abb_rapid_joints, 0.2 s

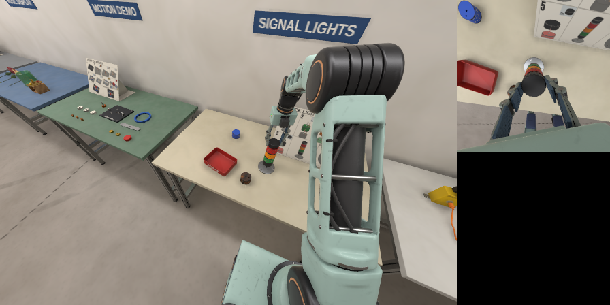R joints -22 40 -9 82 7 58 170, 578 158 222, 0 0 -100, 37 -93 0, 55. Torso joints 429. Base. Camera -9 164 762, 61 25 -76, 38 -93 0
MoveAbsJ [-21.7,39.9,-8.7,82.4,6.6,58.3,170.1], vmax, fine, tool0;
g_MoveTo 55.4;
Set_torso [428.5];
Set_base [0.0,0.0,0.0];

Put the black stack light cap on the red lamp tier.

MoveAbsJ [-21.7,39.8,-8.6,82.9,6.6,57.8,170.1], vmax, fine, tool0;
g_MoveTo 68.5;
Set_base [0.0,-0.1,0.0];
